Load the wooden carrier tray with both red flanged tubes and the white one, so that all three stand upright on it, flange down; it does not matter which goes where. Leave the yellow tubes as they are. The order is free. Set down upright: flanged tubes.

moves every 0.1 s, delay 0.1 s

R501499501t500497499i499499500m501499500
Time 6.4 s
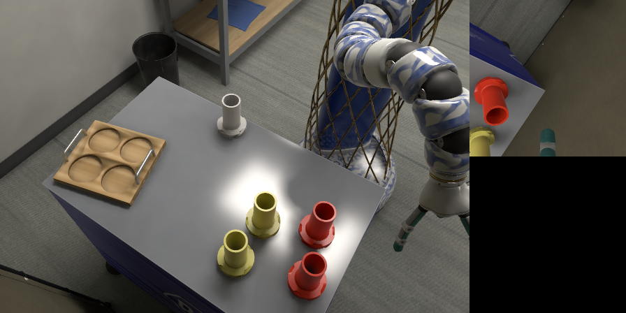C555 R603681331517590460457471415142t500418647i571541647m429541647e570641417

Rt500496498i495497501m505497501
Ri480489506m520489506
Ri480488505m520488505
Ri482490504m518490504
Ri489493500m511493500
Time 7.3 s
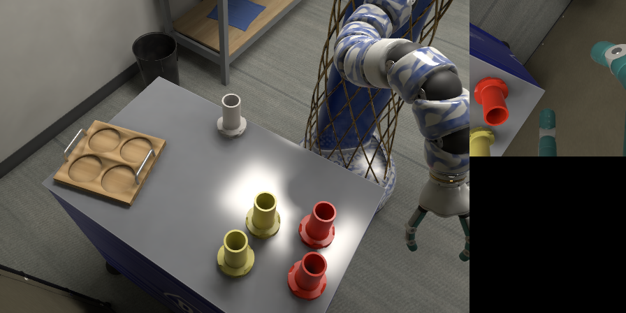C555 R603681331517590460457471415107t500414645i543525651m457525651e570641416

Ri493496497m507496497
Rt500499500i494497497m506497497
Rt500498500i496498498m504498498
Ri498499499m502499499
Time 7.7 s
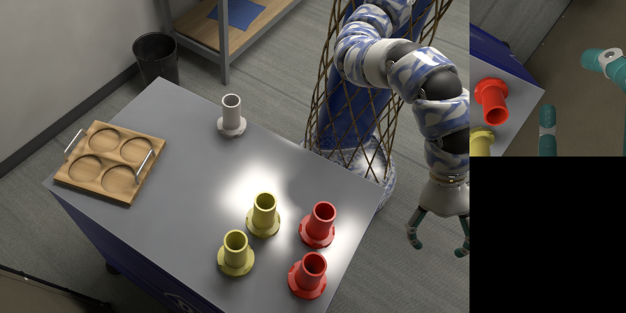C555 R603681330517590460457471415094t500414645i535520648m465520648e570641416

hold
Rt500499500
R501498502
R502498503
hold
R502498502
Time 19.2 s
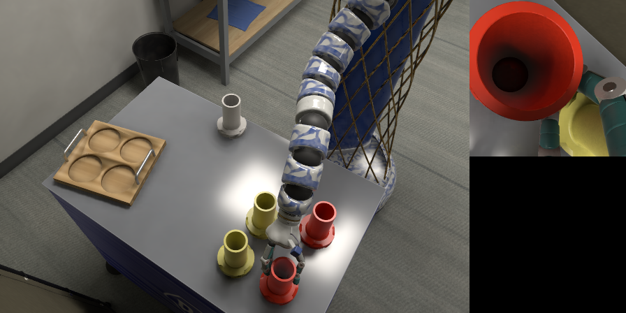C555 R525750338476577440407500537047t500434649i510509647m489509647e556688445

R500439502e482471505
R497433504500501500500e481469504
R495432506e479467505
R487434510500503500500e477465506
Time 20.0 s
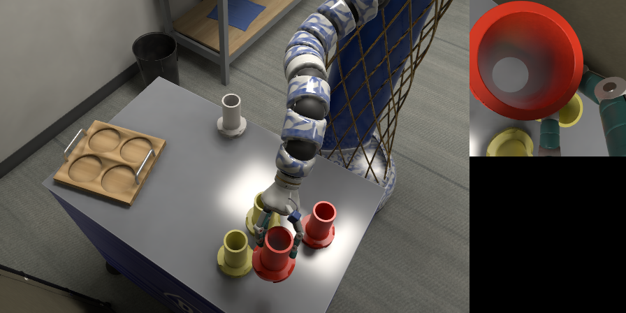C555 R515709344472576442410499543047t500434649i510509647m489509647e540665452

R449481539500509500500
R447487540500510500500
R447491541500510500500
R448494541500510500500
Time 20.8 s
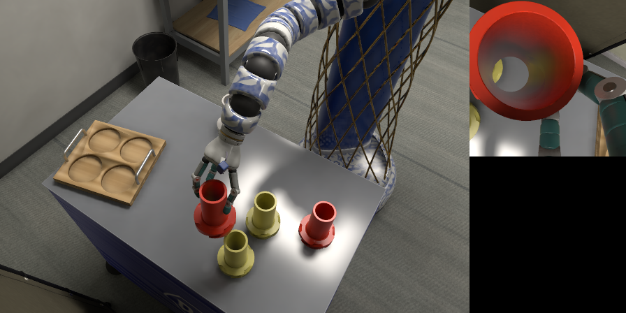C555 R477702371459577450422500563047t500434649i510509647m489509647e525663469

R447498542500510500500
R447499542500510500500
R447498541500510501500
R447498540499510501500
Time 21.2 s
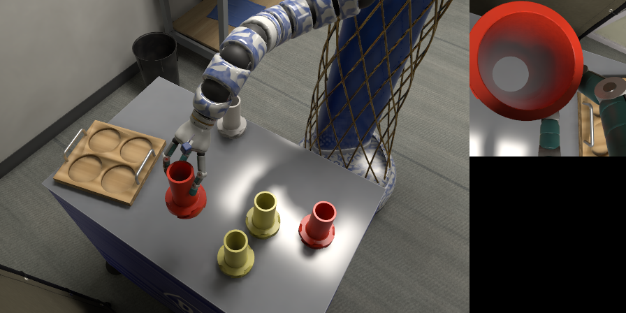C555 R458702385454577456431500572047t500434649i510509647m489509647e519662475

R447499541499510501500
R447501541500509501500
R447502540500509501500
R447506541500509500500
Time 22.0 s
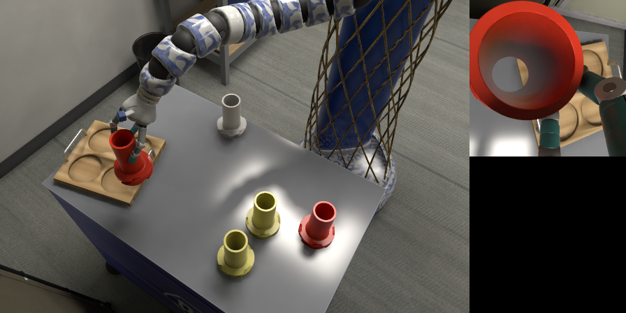C555 R418706413446577466448501585047t500434649i510509647m489509647e508660478

R454528536500508501500
R461536530500506502500
R470545526501505501500
R481544516
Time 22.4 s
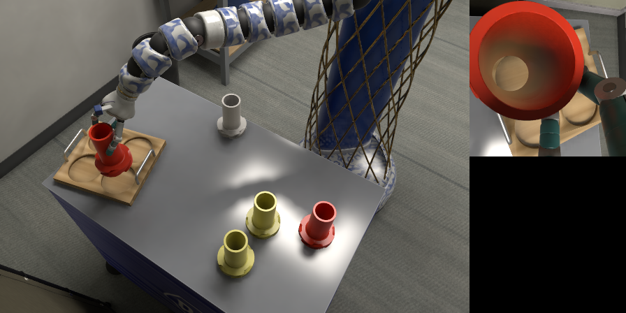C555 R403716424443577470455501589046t500434649i509509647m489509647e504660474

R491540509501502501500
R498524503
R501510501
hold
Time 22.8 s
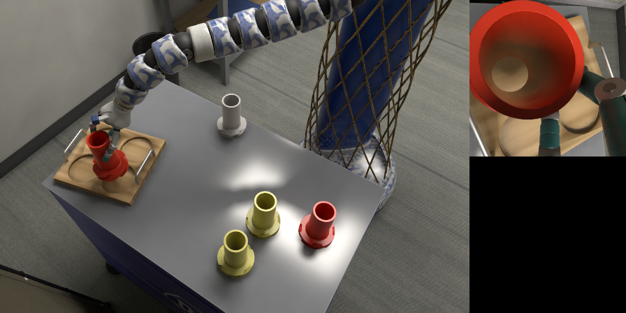C555 R398730428442577472457500590046t500434649i509509647m489509647e501662469

R502500501
hold
hold
hold
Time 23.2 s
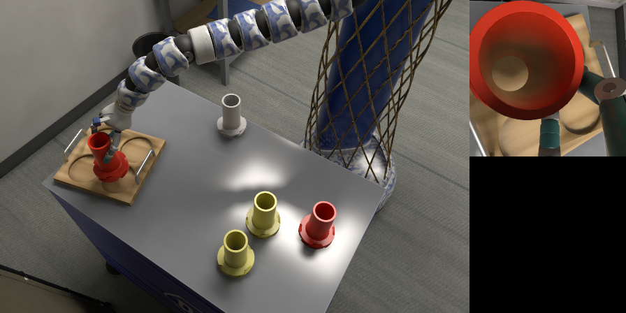C555 R398731428442577473457500591046t500434649i509509647m489509647e502663468

R502498501
hold
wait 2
R503507500
R504515500
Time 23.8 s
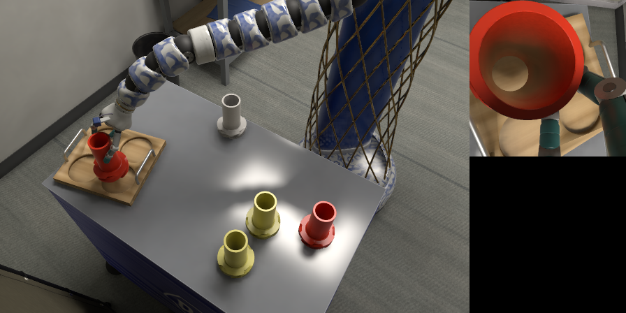C555 R398731428442577473458500591046t500434649i509509647m489509647e502663468

R505521499
R505520499
R504518499
R503517500
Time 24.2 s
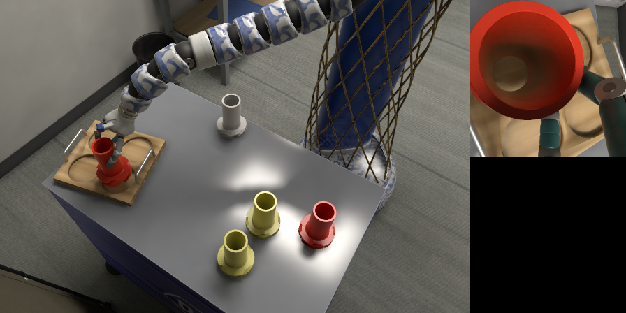C555 R399738427442577473458500591046t500434649i509509647m489509647e502665467

R502514500
R501510501
hold
R501500501
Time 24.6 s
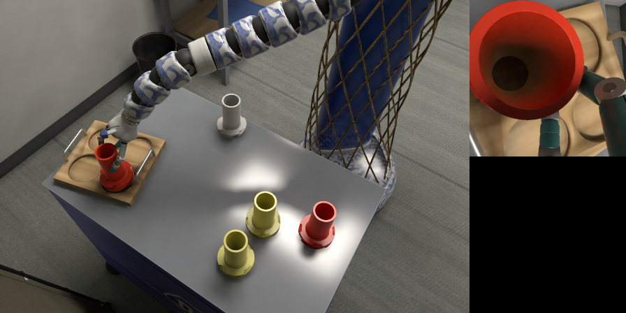C555 R399744427442577473457500591046t500434649i509509647m489509647e501667465

hold
hold
R502499501
R502500501
R502502501
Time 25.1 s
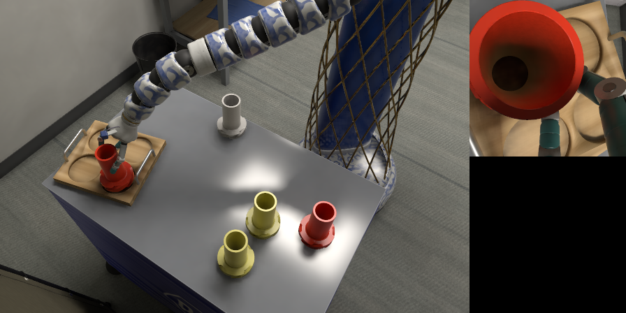C555 R399744427442577473457500591046t500434649i509509647m489509647e501667465

R501502501
R501502501
R501502501
R502504501
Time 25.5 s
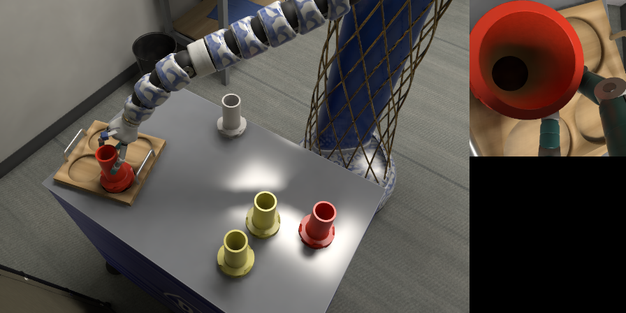C555 R399745427442577473458500591046t500434649i509509647m489509647e501667465

R502505502
R502505502
R501505502
R501504501
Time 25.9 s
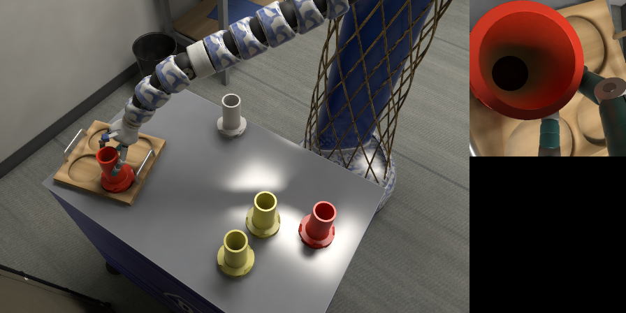C555 R399748427442577473457500591046t500434649i509509647m489509647e500667464

R502502501
R502500501
hold
hold
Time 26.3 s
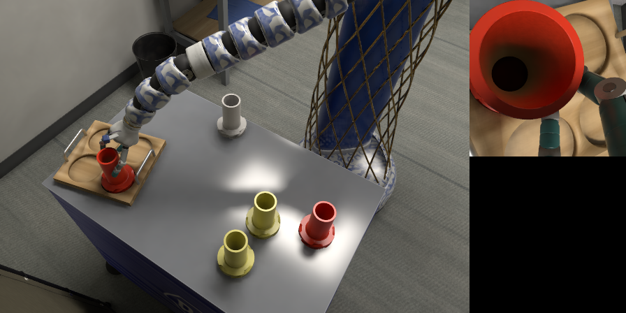C555 R399749427442576473458500591046t500434649i509509647m489509647e500667464

Rt500488498i509505500m490506500
Rt500491499i509505499m491505499
Rt500490499
Rt500491498i509504498m490505499
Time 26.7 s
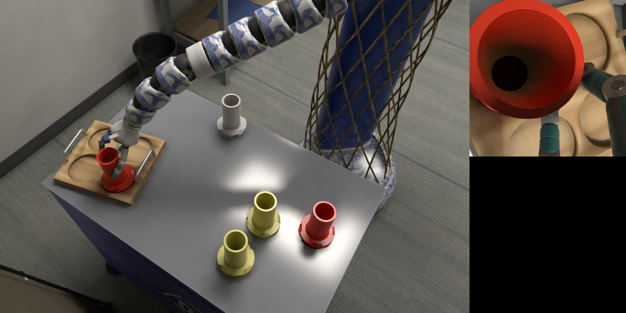C555 R399749427442577473457500591061t500425648i515513646m483513646e499667464

Rt500491498i512505500m487506500
Rt500491497i514505501m487505501
Rt500492497
hold
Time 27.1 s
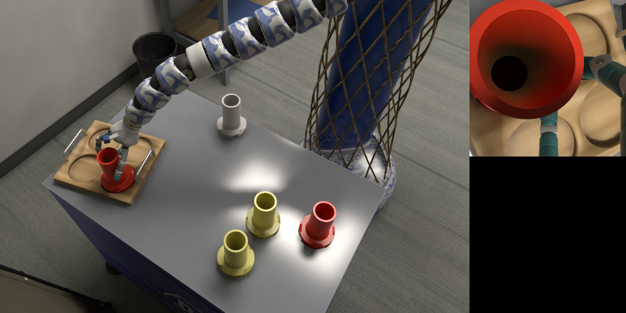C555 R399749427442577473457500591086t500414645i528518646m470518646e499667464

Ri503501500
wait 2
R501496501
R501490501e497491499
R501481501e498484500
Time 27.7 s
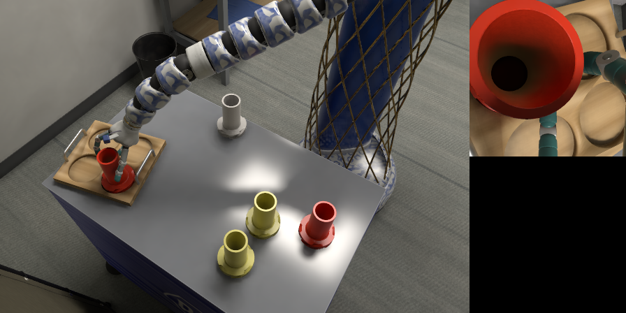C555 R399749427442577473457500591093t500411644i532519647m468519647e499667464

R502473501e499477500
R502472501e498474499
R502474501e498474499
R501475501e497474499
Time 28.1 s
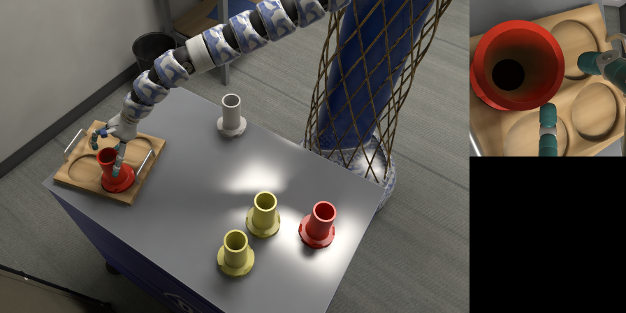C555 R399741427442577473457500590093t500411644i533519647m468519647e500661464

R501477502e496474498
R502482501e495476498
hold
R502496501
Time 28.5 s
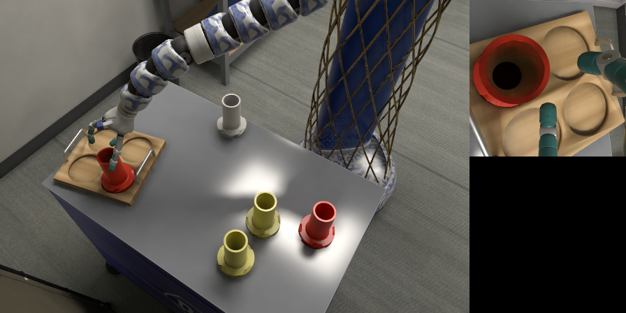C555 R399734427442576473458500591093t500411644i533519647m468519647e500653464

hold
hold
hold
hold
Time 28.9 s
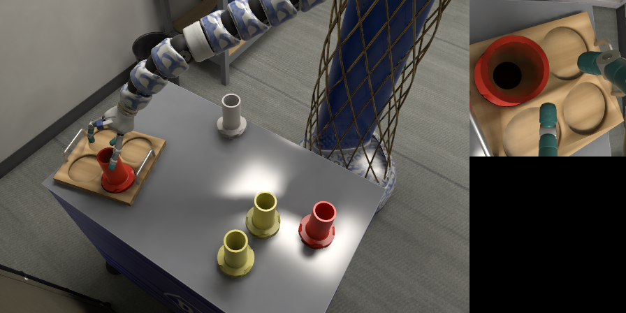C555 R399733427442577473457500590093t500411644i533519647m468519647e500652464

R508491501
R514482500
R521478498500499500500
R524480495500498501500
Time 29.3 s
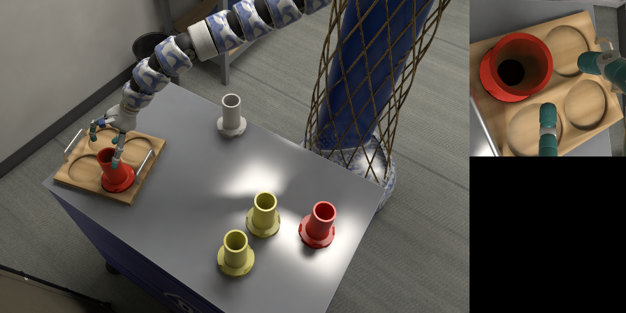C555 R403728427442577473457500590094t500411644i533519647m468519647e505653467

R528487495500497500500
R528487492499497500500e517508518
R530490493499497500500
R532491491499497500500
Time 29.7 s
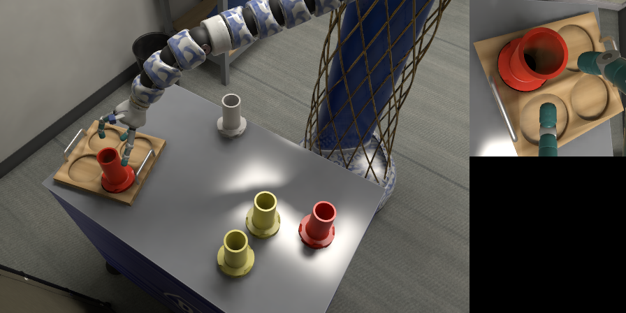C555 R411725425443577471455500589094t500411644i533519647m468519647e510656473

R535492491500496500500
R537494490500496499500
R541495488499495499500
R546496488499495499500
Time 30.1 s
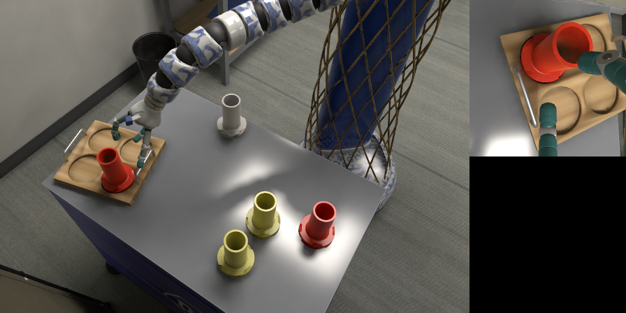C555 R425722421444577469451499587094t500411644i533519647m468519647e518659484

R552495486499494500500
R558496485500493499500
R563498484500492499500
R564497482499491498500
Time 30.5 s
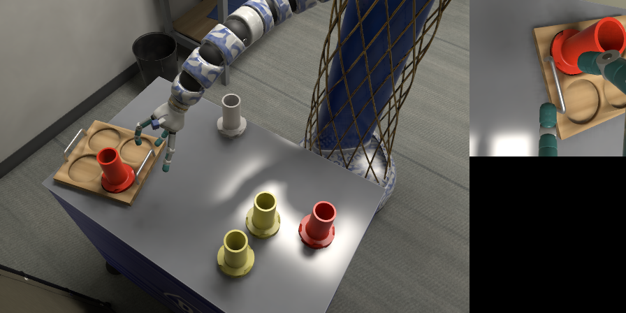C555 R445721416446577465445499583094t500411644i533519647m468519647e523660493

R565499483499491498500e518509517
R564498482499491498500e522516511
R564498482500491499500e523516507
R564497481500490499500e522513505
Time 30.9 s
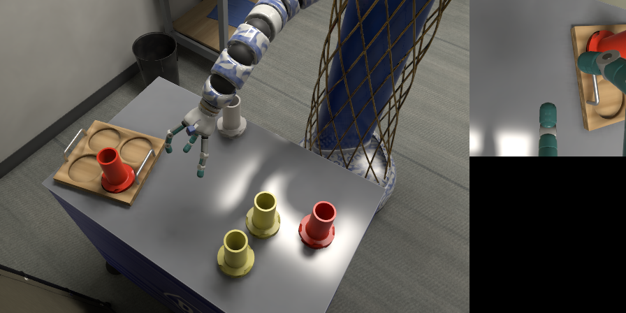C555 R465721410450577461437499578094t500411644i533519647m468519647e529662498

R565498481500489498500e520509504
R564498480499489498500e518506502
R565497479499489498500
R565499480500488499500
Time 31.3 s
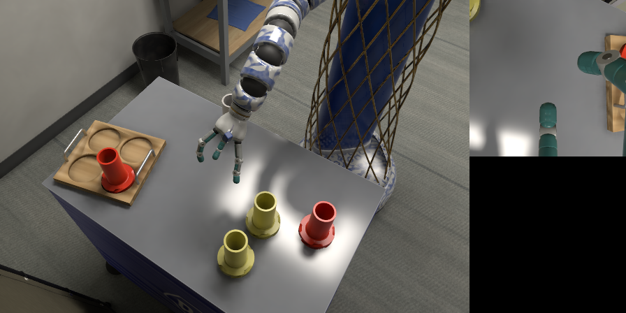C555 R487721404456577455428499570094t500411644i533519647m468519647e537666500

R565499480500488499500
R564500481500488499500e516505496
R565499481500487499500e515503495
R566499481500487499500e515503494
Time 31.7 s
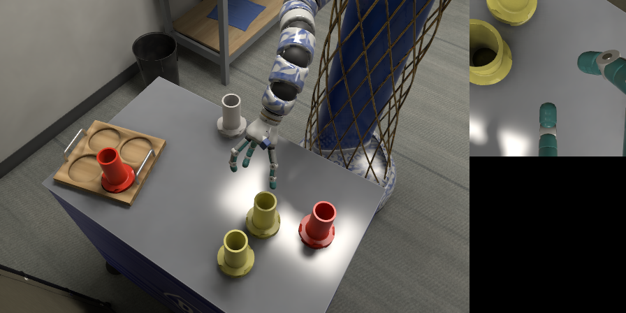C555 R510721397463578450419499559094t500411644i533519647m468519647e544669499

R566500483500487499500e517505494
R567502485500487499500e517506493
R567503486500486499500e516505493
R565504486500486499500e515506492
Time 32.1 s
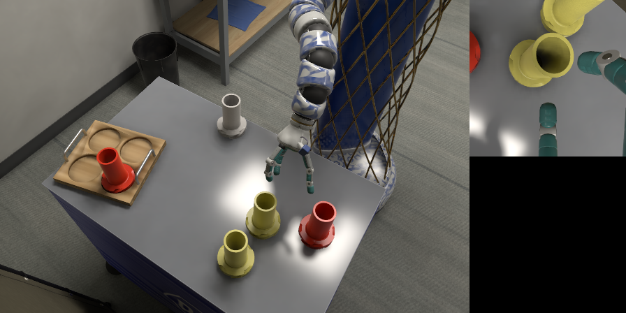C555 R533721392471578445411499546094t500411644i533519647m468519647e550670497

R560506487500487499500e514506491
R550509489500489499500
R537511492500492499500
R522509495500495499500
